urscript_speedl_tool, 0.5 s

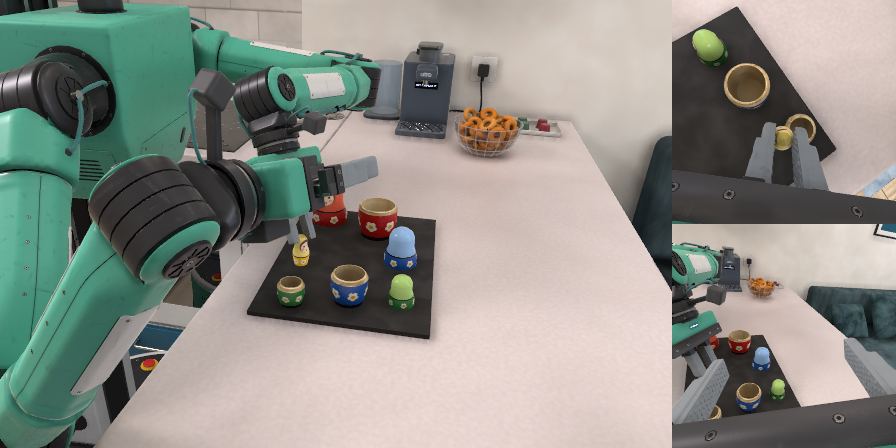R -14 206 527, 54 14 83, 82 -31 -48, 110. L -43 372 712, 27 88 -40, -81 -1 -58, 17. Camera 1336, 1 45 89, 100 -2 0

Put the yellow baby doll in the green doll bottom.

speedl(in_tool([0.000, 0.000, 0.000, 0.00, 0.00, 0.00]), a=5) # right
rq_move(0) # right
speedl(in_tool([-0.001, 0.043, 0.051, 0.00, 0.01, 0.00]), a=5) # left
rq_move(233) # left
